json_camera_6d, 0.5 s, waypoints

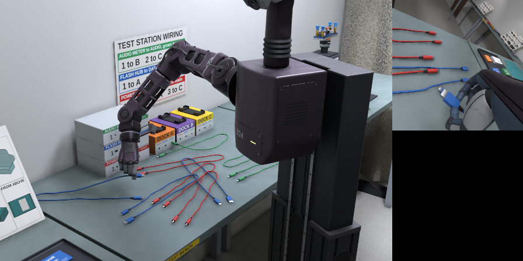R -200 153 1611, -1 93 37, 7 37 -93, 5, tips 15 26 90, 15 50 92, 6 38 53, -9 36 47, -18 35 43. Base. Camera 1642, 1 -93 -37
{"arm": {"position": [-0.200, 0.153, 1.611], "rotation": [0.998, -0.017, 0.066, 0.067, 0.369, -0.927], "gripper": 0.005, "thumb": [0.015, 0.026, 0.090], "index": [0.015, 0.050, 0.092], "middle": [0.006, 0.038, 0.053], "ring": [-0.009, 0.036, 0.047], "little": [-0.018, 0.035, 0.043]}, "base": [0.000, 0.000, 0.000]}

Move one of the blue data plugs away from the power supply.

{"arm": {"position": [-0.169, 0.199, 1.489], "rotation": [0.787, -0.219, 0.577, 0.617, 0.294, -0.730], "gripper": 0.000, "thumb": [0.016, 0.033, 0.087], "index": [0.017, 0.043, 0.088], "middle": [0.006, 0.038, 0.053], "ring": [-0.009, 0.036, 0.047], "little": [-0.018, 0.035, 0.043]}, "base": [0.000, 0.000, 0.000]}
